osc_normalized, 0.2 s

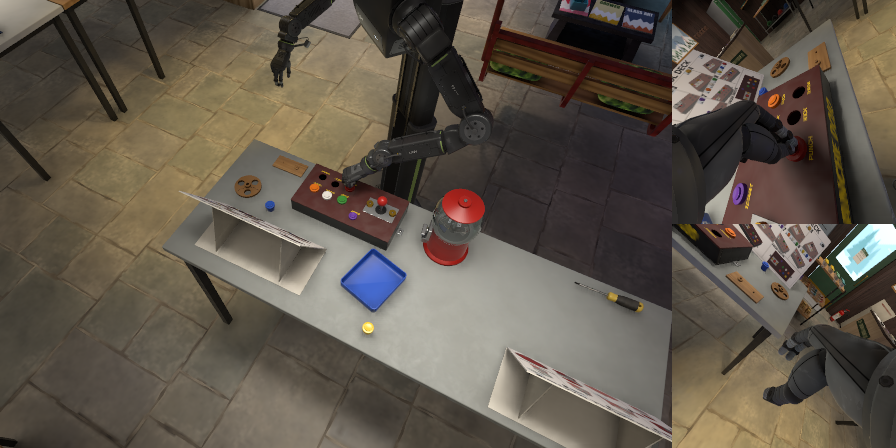R 344 -284 951, 0 0 -100, 77 64 0, 50, tips 13 8 105, 20 70 106, 5 71 105, -8 33 56, -18 33 50. L 282 261 884, 3 -1 -100, -94 34 -3, 0, tips 13 -36 104, 21 -40 105, 7 -40 105, -9 -36 47, -18 -35 43. Base. Camera 683 1109 2090, -20 -50 -84, -93 37 0

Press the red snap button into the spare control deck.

[0.000, 0.000, 0.000, 0.000, 0.000, 0.000, -0.22, 0.000, 0.000, 0.000, 0.000, 0.000, 0.000, 0.000, 0.000, 0.000, 0.000, 0.000, 0.000, 0.000, 0.000, 0.000, -0.001, -0.001, 0.037, 0.000, 0.000, 0.000, 1.00, 0.000, 0.000, 0.000, 0.000, 0.000, 0.000, 0.000, 0.000, 0.000, 0.001, -0.006, 0.000, 0.000, 0.000, 0.000, 0.000, 0.000, 0.000]
